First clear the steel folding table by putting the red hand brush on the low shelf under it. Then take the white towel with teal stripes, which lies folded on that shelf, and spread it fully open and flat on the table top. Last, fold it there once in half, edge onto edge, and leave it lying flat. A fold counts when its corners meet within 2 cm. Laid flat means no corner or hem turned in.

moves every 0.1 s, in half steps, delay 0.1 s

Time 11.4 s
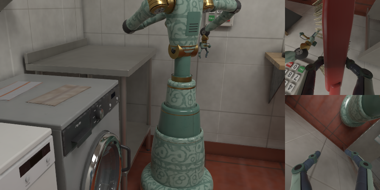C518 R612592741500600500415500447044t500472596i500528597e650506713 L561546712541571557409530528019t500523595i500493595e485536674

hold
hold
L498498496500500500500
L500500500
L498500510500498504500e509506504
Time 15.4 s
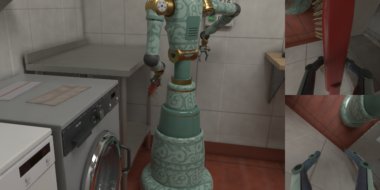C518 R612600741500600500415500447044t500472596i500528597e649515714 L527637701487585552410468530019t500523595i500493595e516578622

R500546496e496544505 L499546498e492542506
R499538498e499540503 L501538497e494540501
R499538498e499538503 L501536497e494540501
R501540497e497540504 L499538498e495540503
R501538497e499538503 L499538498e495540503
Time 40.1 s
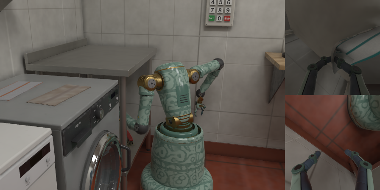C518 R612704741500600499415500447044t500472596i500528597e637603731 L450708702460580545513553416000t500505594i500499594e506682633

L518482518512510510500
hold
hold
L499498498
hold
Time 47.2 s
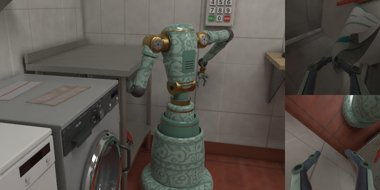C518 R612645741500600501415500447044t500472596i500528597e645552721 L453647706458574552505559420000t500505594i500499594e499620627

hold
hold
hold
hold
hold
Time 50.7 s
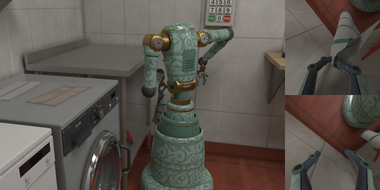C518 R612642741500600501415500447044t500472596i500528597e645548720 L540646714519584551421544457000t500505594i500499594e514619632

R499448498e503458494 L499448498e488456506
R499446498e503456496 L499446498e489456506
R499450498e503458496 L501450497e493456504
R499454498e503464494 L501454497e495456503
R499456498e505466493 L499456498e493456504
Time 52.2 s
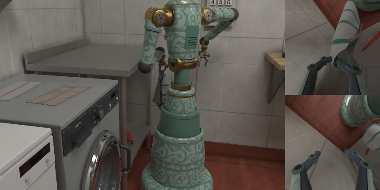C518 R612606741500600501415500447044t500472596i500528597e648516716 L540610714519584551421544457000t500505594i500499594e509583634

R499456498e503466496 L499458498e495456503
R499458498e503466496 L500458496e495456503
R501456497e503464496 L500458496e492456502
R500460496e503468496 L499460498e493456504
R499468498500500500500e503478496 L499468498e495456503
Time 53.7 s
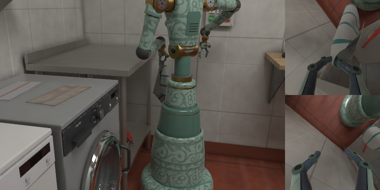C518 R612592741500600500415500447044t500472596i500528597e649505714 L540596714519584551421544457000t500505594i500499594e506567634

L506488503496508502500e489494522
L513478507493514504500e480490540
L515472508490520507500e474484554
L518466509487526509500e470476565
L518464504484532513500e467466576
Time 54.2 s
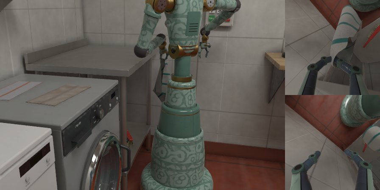C518 R612592741500600500415500447044t500472596i500528597e649505714 L543591715522588543415538465000t500505594i500499594e501564645

L514466497481538516500e461456581
L506468490481542521500e456444581
L495470482482542525500i500527476e454432577
L480476474481542528500e451422570
L461482468482540530500e449416558
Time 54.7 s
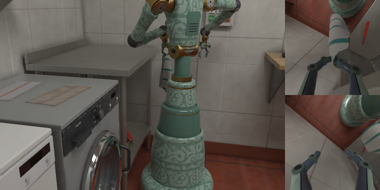C518 R612592741500600500415500447044t500472596i500528597e649504714 L545583713515597520402517493000t500505594i500498594e489548666

L442484467485536532500e448412543
L431482466487528531500i500528475e449412528
L427482468490520528500e453418513
L429480471491514522500e459428503
L438482476494508519500i500528474e468440499
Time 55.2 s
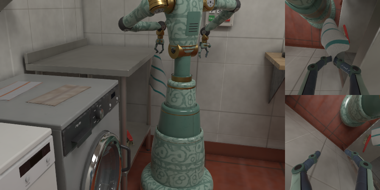C518 R612592741500600500415500447044t500472596i500528597e649504714 L528579705492599507402490519000t500504594i500498595e476526672

L454484481496504513500e476456497
L471488488497502508500e485472497
L486494491e495488498
L495498496
hold
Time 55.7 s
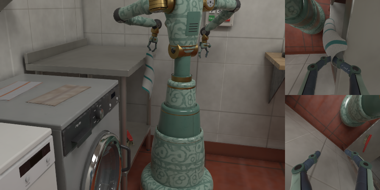C518 R612592741500600500415500447044t500472596i500528597e649504714 L519577702483598504404483522000t500504594i500498595e472519671

hold
hold
hold
L501498497
L500498496
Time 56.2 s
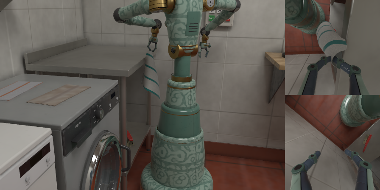C518 R612592741500600500415500447044t500472596i500528597e649504714 L519577702483599504404483522000t500504594i500498595e472520671

hold
hold
hold
hold
hold
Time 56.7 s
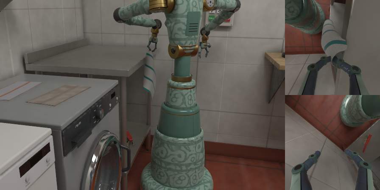C518 R612592741500600500415500447044t500472596i500528597e649504714 L519577702483599504404483522000t500504594i500498595e472520671

hold
hold
hold
hold
hold
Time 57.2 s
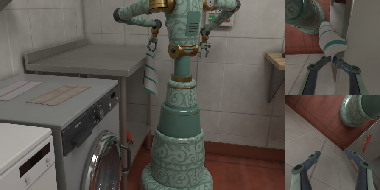C518 R612592741500600500415500447044t500472596i500528597e649504714 L519577702483599504404483522000t500504594i500498595e472520671

hold
hold
hold
hold
hold
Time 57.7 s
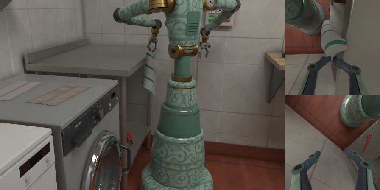C518 R612592741500600500415500447044t500472596i500528597e649504714 L519577702483599504404483522000t500504594i500498595e472520671

hold
hold
hold
hold
hold
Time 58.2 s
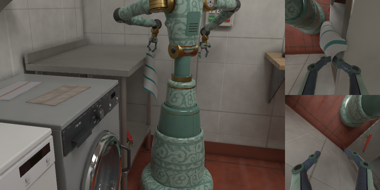C518 R612592741500600500415500447044t500472596i500528597e649504714 L519577702483599504404483522000t500504594i500498595e472520671

hold
hold
hold
hold
hold
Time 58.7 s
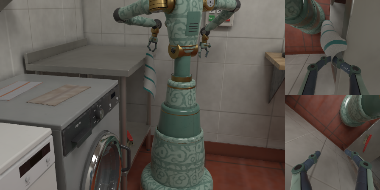C518 R612592741500600500415500447044t500472596i500528597e649504714 L519577702483599504404483522000t500504594i500498595e472520671

hold
hold
hold
hold
hold
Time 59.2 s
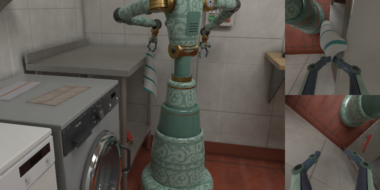C518 R612592741500600500415500447044t500472596i500528597e649504714 L519577702483599504404483522000t500504594i500498595e472520671

hold
hold
hold
hold
hold
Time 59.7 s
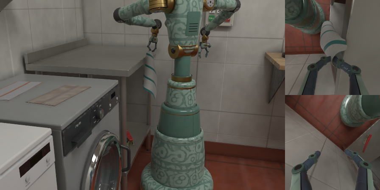C518 R612592741500600500415500447044t500472596i500528597e649504714 L519577702483599504404483522000t500504594i500498595e472520671

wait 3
L478504500499500498500
L457510504
L446514505500500496500
L446512505499500494500
L446510505497500490500
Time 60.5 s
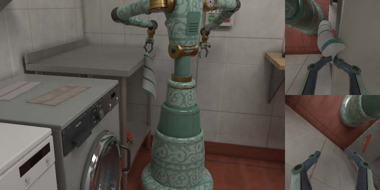C518 R612592741500600500415500447044t500472596i500528597e649504714 L510579703486599503404485522000t500504594i500498595e467519664

L446506505498500488500
L447504502498500488500
L449504502498500488500
L447504502498500488500
L445502503497500486500
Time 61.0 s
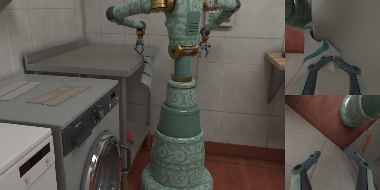C518 R612592741500600500415500447044t500472596i500528597e649504714 L497581705497600501403497522000t500504594i500498595e462517655

L441500503497500486500
L437500503497500486500
L437500503497500486500
L438500503497500486500
L438498503496500488500
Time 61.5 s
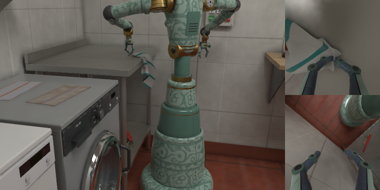C518 R612592741500600500415500447044t500472596i500528597e649504714 L481581706510599498403511522000t500504594i500498594e460517649

L443498503497500490500
L467498501499500494500
L490498498i500528475
hold
hold
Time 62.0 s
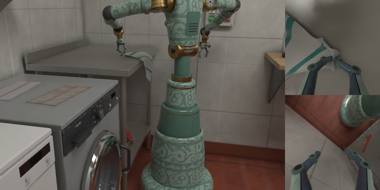C518 R612592741500600500415500447044t500472596i500528597e649504714 L471581707516599496404517521000t500504594i500498594e460517649

hold
hold
hold
hold
hold
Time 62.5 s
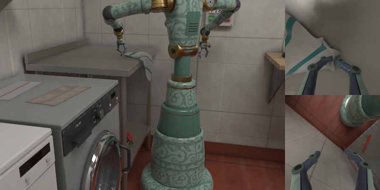C518 R612592741500600500415500447044t500472596i500528597e649504714 L471581707516599496404517521000t500504594i500498594e460517649

hold
hold
hold
hold
hold
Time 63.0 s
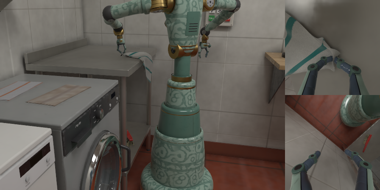C518 R612592741500600500415500447044t500472596i500528597e649504714 L471581707516599496404517521000t500504594i500498594e460517649

R465472498 L519494497503504505500
R430444496 L538488499505508513500
R418434493 L545484499507508519500e500482513
R418436493t500497500i500503500 L546482499506508520500e501482515
R417440496500496500500 L546484499505508518500
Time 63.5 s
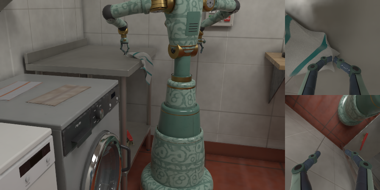C518 R598581740500600500415500447045t500472596i500528597e648510715 L479579707506600499404506526000t500504594i500498594e460514651

R414446499501490502500 L546484497506508517500
R409456507502482504500i500501500 L546486497507508519500i500528474
R406464510502476504500 L546488499507508519500
R404472514503472505500 L546488499507508519500
R400478516505468506500 L546490499507508519500
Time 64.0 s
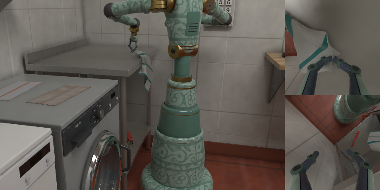C518 R574569742497600501424499435050t500469596i500530597e632532721 L491575707489599505406488533000t500504594i500498595e462513656

R400480516505466506500 L548490498507508519500
R401480517505464506500 L550492497507508519500
R401480517505464506500 L557494497509510522500
R401480517505466506500 L567494499512512528500
R401480517504466507500 L572494501513512529500
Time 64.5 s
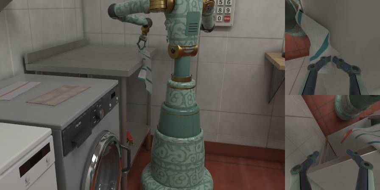C518 R547564748491599504449498414050t500469596i500530597e607538730 L504574707471595514414467539000t500503593i500497595e469515669

R401480517504466507500 L573496498515512528500
R401478517505466506500 L573496498515512528500i500529473
R408480514505468506500 L569496498514512527500e578504563
R443486507503480505500 L542498499509508518500e553494542
R480494501 L514498497
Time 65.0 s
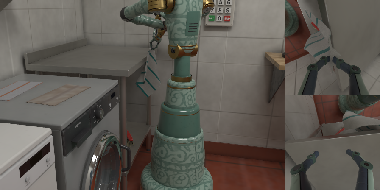C518 R521559752484599503477500403050t500469596i500530597e586534733 L523572708451582530430442541000t500503593i500497596e486517684

hold
hold
hold
hold
R504500498
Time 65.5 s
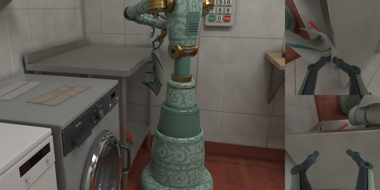C518 R520559753483599503478500403050t500469596i500530597e586534733 L523572708450581531431441541000t500503593i500497596e487517685

hold
hold
hold
hold
hold
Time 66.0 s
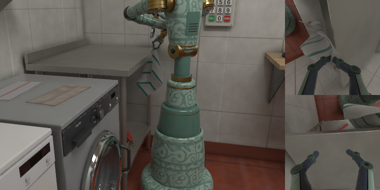C518 R521559753483599503478500403050t500469596i500530597e586534733 L523572708450581531431441541000t500503593i500497596e487517685

hold
hold
hold
hold
hold
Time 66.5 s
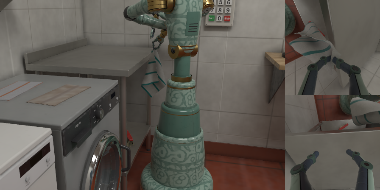C518 R521559753483599503477500403050t500469596i500530597e586534733 L523572708450581531431441541000t500503593i500497596e487517685

hold
hold
hold
hold
hold
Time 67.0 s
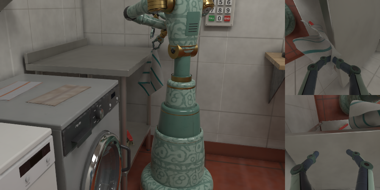C518 R521559753483599503477500403050t500469596i500530597e586534733 L523572708450581531431441541000t500503593i500497596e487517685

hold
hold
hold
hold
hold
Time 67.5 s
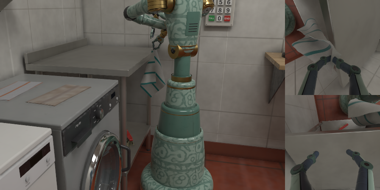C518 R521559753483599503477500403050t500469596i500530597e586534733 L523572708450581531431441541000t500503593i500497596e487517685

hold
hold
hold
hold
hold
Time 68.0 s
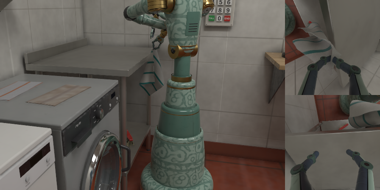C518 R521559753483599503477500403050t500469596i500530597e586534733 L523572708450581531431441541000t500503593i500497596e487517685

hold
hold
hold
hold
hold
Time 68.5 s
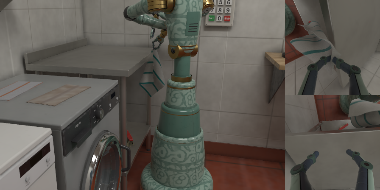C518 R521559753483599503477500403050t500469596i500530597e586534733 L523572708450581531431441541000t500503593i500497596e487517685

hold
hold
hold
hold
hold
